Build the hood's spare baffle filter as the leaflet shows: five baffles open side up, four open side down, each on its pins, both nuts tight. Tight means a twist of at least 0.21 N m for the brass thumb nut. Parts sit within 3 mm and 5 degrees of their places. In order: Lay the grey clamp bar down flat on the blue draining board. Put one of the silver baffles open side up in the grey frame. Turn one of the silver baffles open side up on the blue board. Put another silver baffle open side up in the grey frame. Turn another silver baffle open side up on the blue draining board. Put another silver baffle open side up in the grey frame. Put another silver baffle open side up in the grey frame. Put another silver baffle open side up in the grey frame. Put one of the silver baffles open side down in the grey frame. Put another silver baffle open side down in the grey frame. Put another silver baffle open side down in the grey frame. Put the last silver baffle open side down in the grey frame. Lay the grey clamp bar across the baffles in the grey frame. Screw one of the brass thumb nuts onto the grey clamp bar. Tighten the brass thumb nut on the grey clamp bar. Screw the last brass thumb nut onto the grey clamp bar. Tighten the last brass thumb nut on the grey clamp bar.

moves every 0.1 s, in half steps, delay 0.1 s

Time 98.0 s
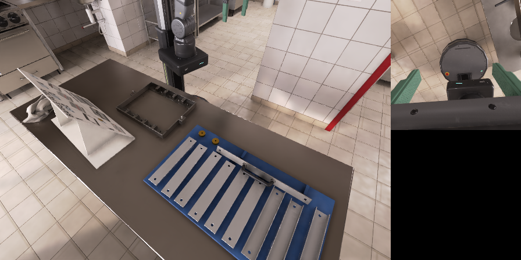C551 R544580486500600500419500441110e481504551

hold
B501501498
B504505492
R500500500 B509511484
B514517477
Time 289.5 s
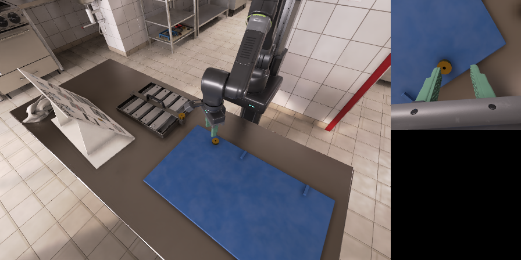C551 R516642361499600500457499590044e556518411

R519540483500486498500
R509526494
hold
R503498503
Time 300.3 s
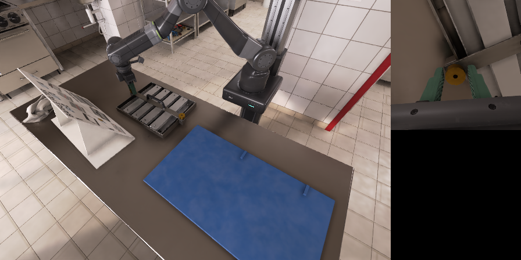C551 R414648437500600500574500432036e495544440

R502496502500390500500
R502498502500390500500
R502498500500390500500
R502498500500390500500
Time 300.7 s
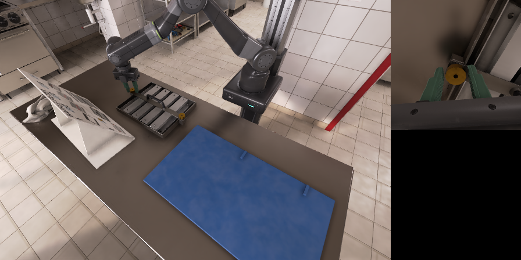C551 R414648437500600500600500508036e495544440

R502498502500390500500
R502498502500390500500
R502498502500390500500
R504498499500390500500
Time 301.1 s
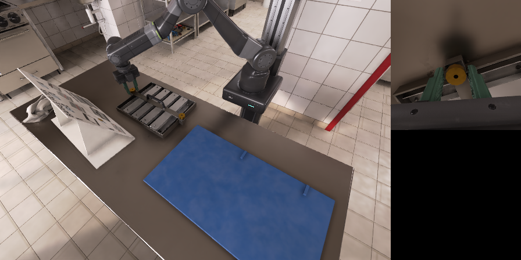C551 R414648437500600500562499578036e495544440

R504498499500390500500
R502496500500390500500
R502496502500390500500
R502498502500390500500
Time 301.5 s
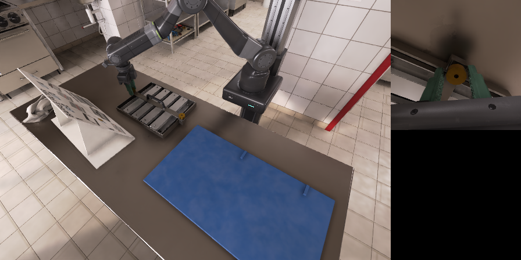C551 R414648437500600500485500599036e495544440

R502498502500390500500
R502498502500390500500
R504498501500390500500
R504498499500390500500
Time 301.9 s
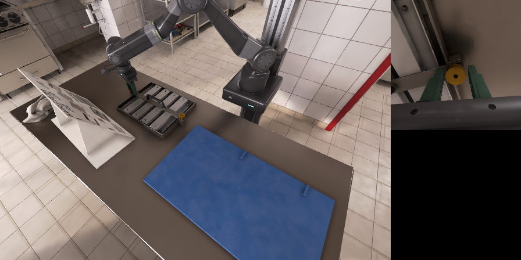C551 R414648437500600500417500556036e495544440

R502498500500390500500
R502498502500390500500
R502498502498390500500
R502496502498390500500
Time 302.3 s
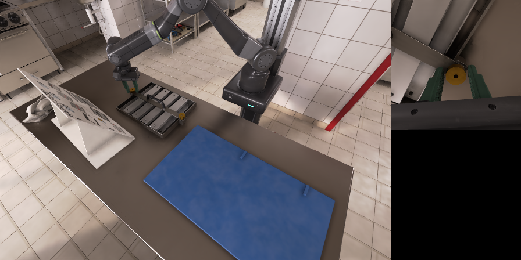C551 R414648437500600500403500477036e495544440

R502498500500390502500
R502498500500390502500
R502498500500390500500
R502498502500390500500
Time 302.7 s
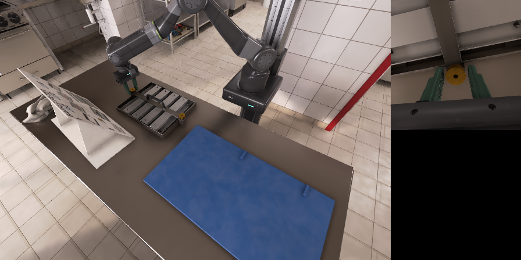C551 R414648437500600500450500413036e495544440

R502498502500398500500
R502498500500436500500
R502498500500476500500
hold
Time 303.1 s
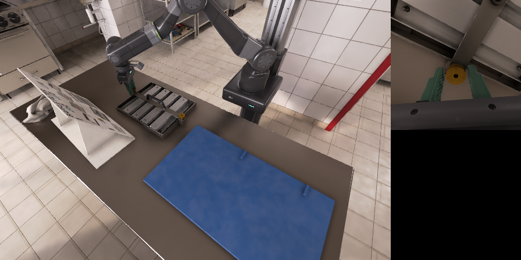C551 R414648437501600500498500400036e495544440

R504498501500500502464
hold
hold
R502498500
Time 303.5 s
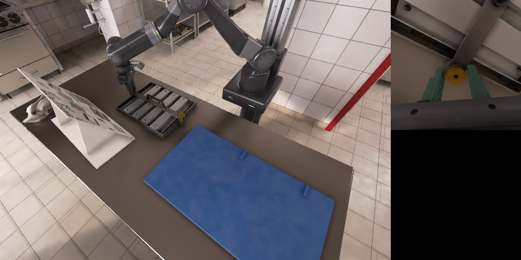C551 R414648437500600500498500400028e495544440

hold
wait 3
R502498500498546500500
R502498500498592500500
R502498500500610500500
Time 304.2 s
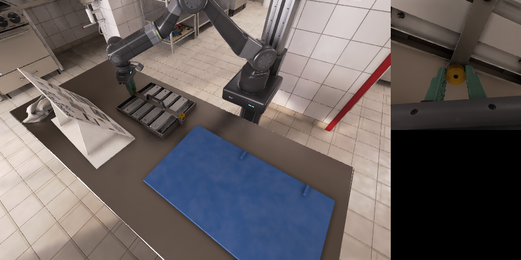C551 R414648437500600500465500406028e495544440

R502498500500610500500
R502498502498610500500
R502498502498610500500
R502498502500610500500
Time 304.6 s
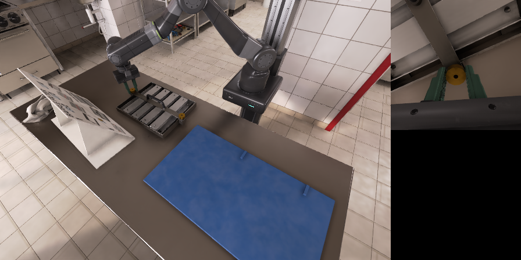C551 R414648437500600500408500462028e495544440

R502498502500610500500
R502498502500612500500
R502498502500612500500
R502498502500610500500
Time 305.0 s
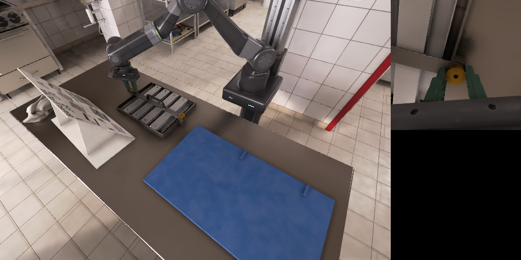C551 R414648437500600500409500542028e495544440

R502498502500610500500
R502498502500610500500
R504498501500610500500
R504498501500610500500
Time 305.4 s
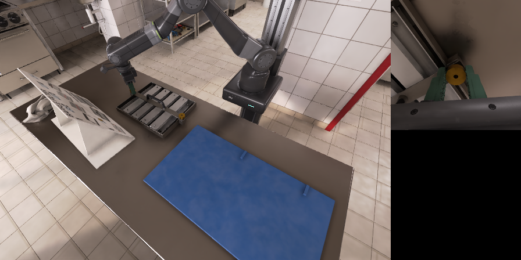C551 R414648437500600500469500595028e495544440

R504498501500610500500
R504498501500610500500
R504498501500610500500
R502498500500612500500
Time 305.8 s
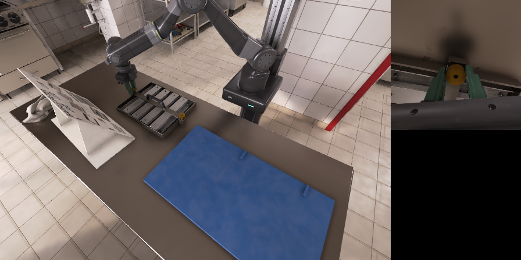C551 R414648437500600500548500587028e495544440

R502498500500612500500
R502498500500610500500
R502498500500610500500
R502498500500610500500
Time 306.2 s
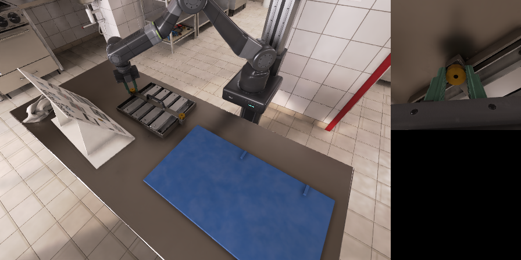C551 R414648437500600500597500523028e495544440

R502496500500610500500
R502496500500610500500
R502496500500610500500
R502496500500610500500
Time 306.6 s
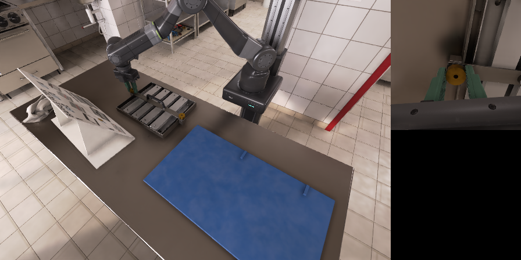C551 R414648437500600500583500445028e495544440

R502496500500604500515
R502496500500566500508
hold
hold
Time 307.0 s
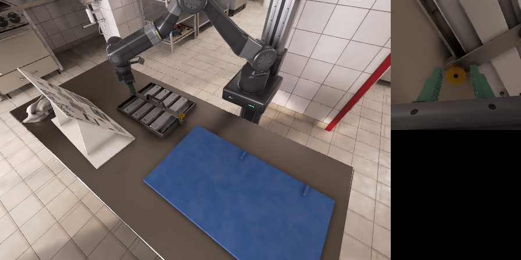C551 R414648437500600500547500412036e495544440

hold
hold
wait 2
R502498502500454500500
R502498502500410500500
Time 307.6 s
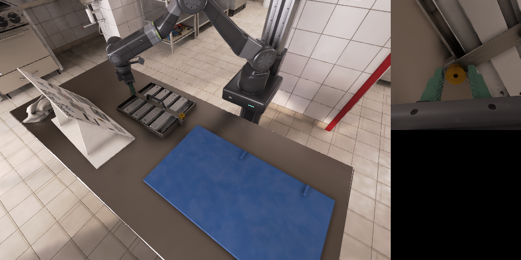C551 R414648437501600500558500419036e495544440

R502498502500392500500
R502498502498390500500
R504498499498390500500
R504496501500390500500
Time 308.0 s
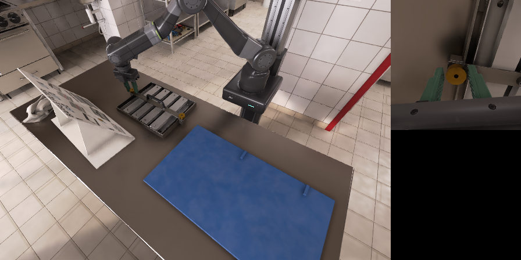C551 R414648437501600500599499486036e495544440

R502498500500390502500
R502498500500390500500
R502498500500390500500
R502498500500390500500
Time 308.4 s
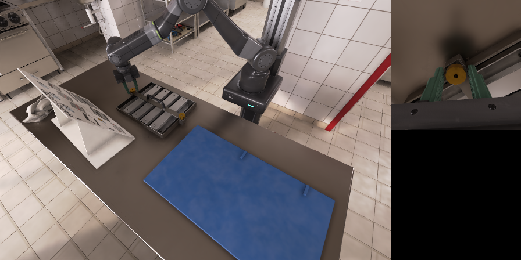C551 R414648437500600500577500563036e495544440

R502498502500390500500
R502498502500390500500
R502496500500390500500
R502496500500390500500
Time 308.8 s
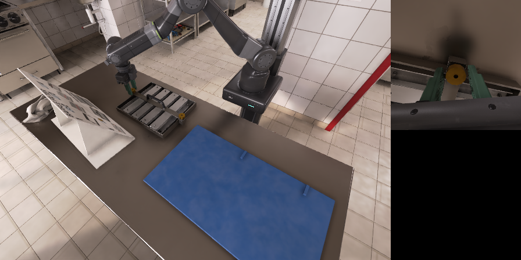C551 R414648437500600500506500600036e495544440

R504498499500390500500
R504498501500390500500
R504498501500390500500
R502498502500390500500
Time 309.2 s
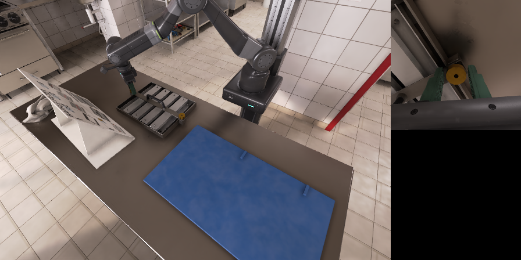C551 R414648437500600500431500572036e495544440

R502498500500390500500
R502498500500390502500
R502498502498390502500
R502498502500390500500
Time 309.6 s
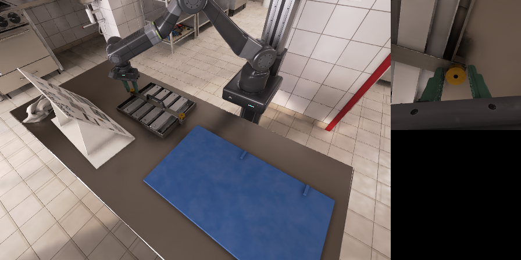C551 R414648437499600500400499499036e495544440

R502498502500390500500
R504498499500390500500
R504498499500390500500
R502498500500390500500
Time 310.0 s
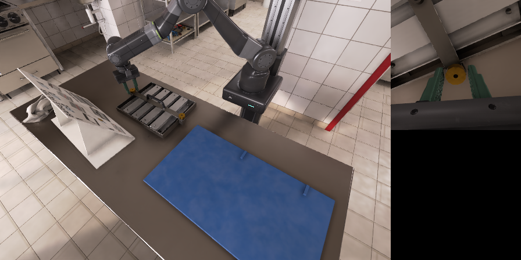C551 R414648437500600500433500426036e495544440

R502498500500390500500
R502498502500398500500
R502498502500434500500
hold
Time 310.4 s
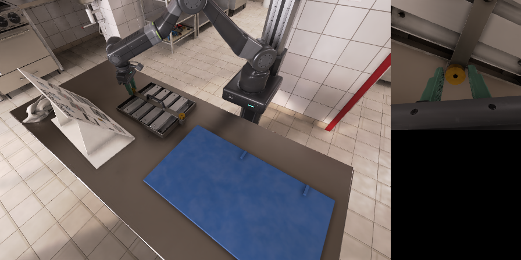C551 R414648437501600500495500400036e495544440

hold
R504498499498500502464
hold
hold
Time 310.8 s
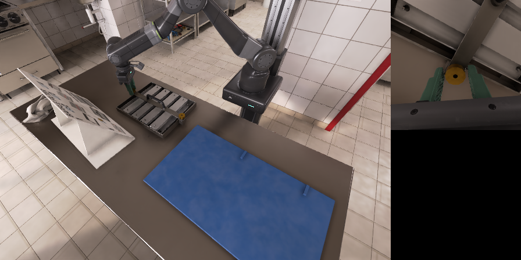C551 R414648437500600500497499400036e495544440

hold
hold
R502498500
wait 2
R502498500500546500500
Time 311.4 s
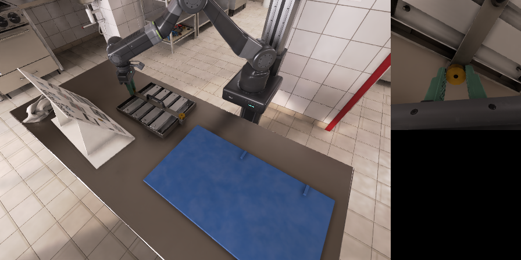C551 R414648437500600500497500400028e495544440

R502498500500592500500
R502498500500610500500
R502498500500610500500
R502498500500610500500
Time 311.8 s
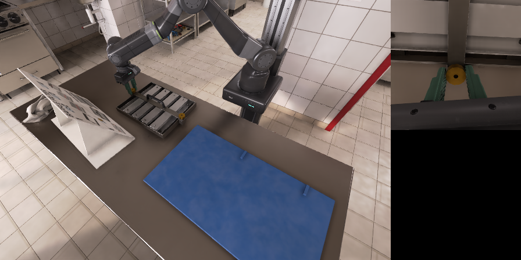C551 R414648437500600500438500422028e495544440

R502498500500610500500
R502498500500610500500
R502498502500610500500
R502498502498610500500
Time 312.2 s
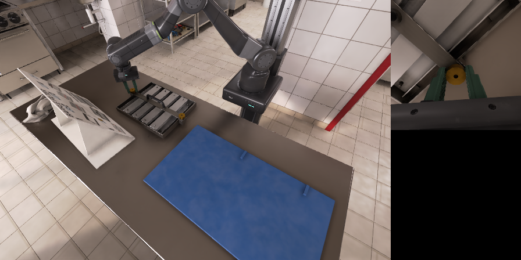C551 R414648437500600500400500492028e495544440

R502498502498610500500
R502498502500612500500
R502496502500612500500
R502496500500610500500
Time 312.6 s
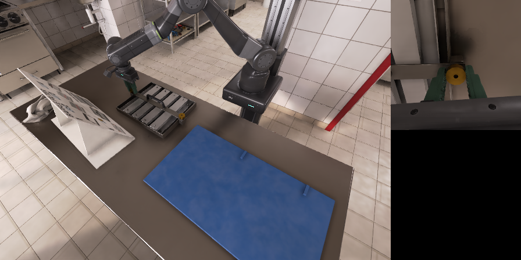C551 R414648437500600500427500568028e495544440

R502496500500610500500
R504496501500610500500
R504496501500610500500
R504496501500610500500
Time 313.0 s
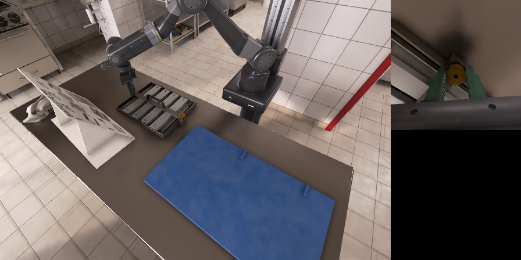C551 R414648437500600500500500600028e495544440

R504496501500610500500
R504496499500610500500
R504496499500610500500
R502496500500610500500
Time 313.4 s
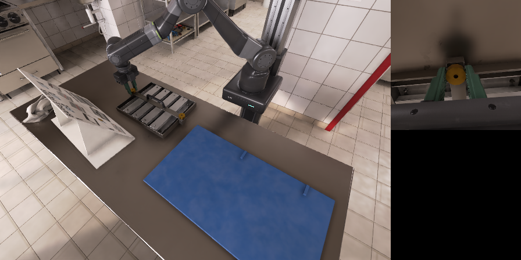C551 R414648437500600500573500568028e495544440

R502496502500610500500
R502496502500610500500
R502496500500612500500
R502496500500612500500
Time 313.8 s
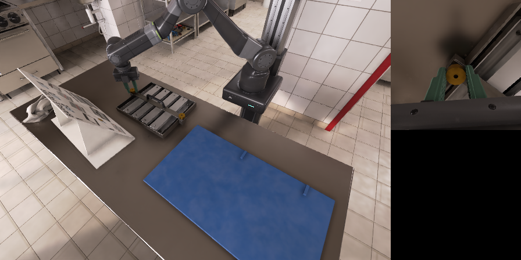C551 R414648437500600500600500493028e495544440

R502496500500610500500
R502496500500610500500
R502496500500602500514
R502496500500564500508
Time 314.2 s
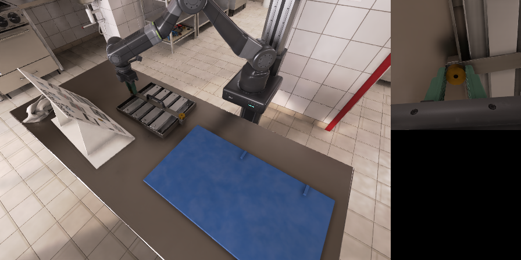C551 R414648437500600500563499422028e495544440

R502496500500524500500
hold
hold
R502498502
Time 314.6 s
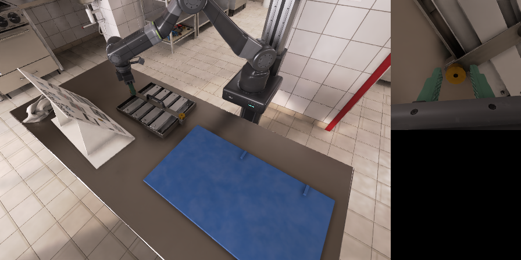C551 R414648437500600500546499411037e495544440

hold
hold
hold
R502498502500454500500
R502498502500408500500
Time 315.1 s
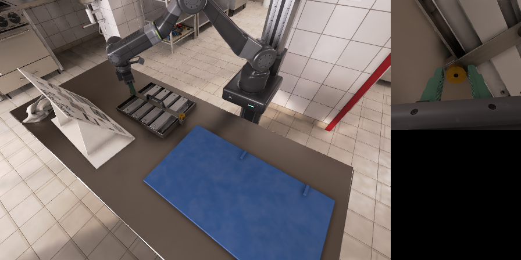C551 R414648437501600500550499413036e495544440

R502498500500392502500
R502498500500390502500
R504498499500390500500
R504498501500390500500
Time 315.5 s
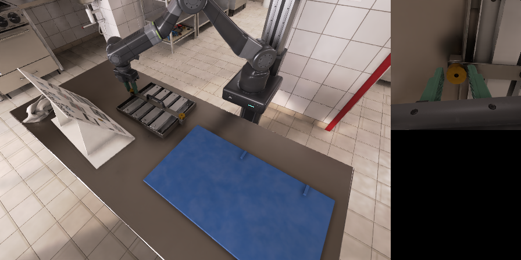C551 R414648437500600500597500476036e495544440

R502498502500390500500
R502498502500390500500
R502498502500390500500
R502498500500390500500
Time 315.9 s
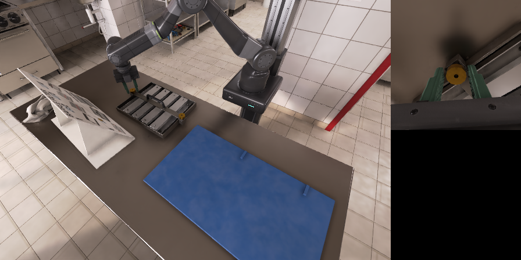C551 R414648437500600500584500555036e495544440

R502498500500390500500
R504498499500390500500
R504498501500390500500
R502498502500390500500
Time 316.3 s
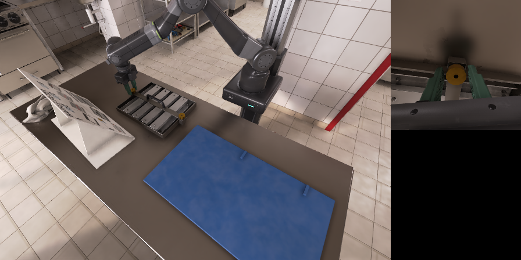C551 R414648437500600500517500599036e495544440

R502498502500390500500
R504498501500390500500
R504498501500390500500
R502496500500390502500
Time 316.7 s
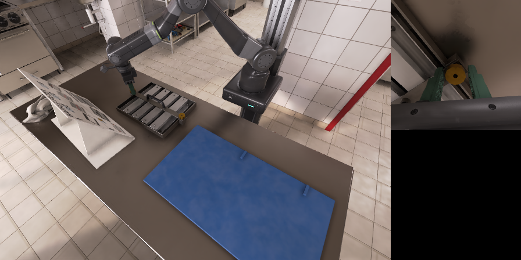C551 R414648437500600500439500579036e495544440

R502498500500390502500
R504498499500390500500
R502498502500390500500
R502498502500390500500
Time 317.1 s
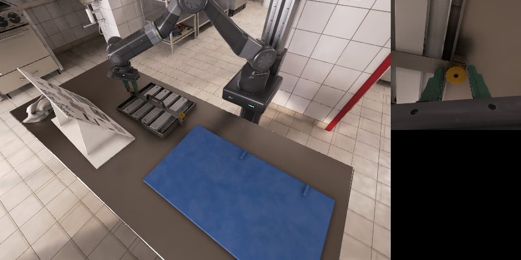C551 R414648437500600500400500509036e495544440

R502498502500390500500
R502498500500390502500
R502498500500390502500
R502498502500390500500
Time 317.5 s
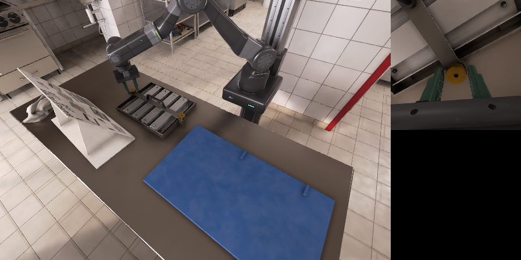C551 R414648437500600500425500433036e495544440

R502498502500390500500
R502498502500398500500
R504496499500436500500
R504496499500476500500
